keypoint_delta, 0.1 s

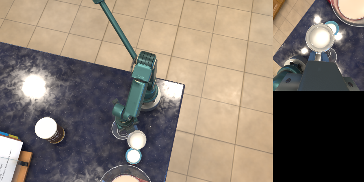R -23 1123 239, 18 98 -9, -91 13 -41, 17. Camera 1237, -1 94 35, 100 1 0

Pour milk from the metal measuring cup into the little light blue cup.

R467494551468506488498499504
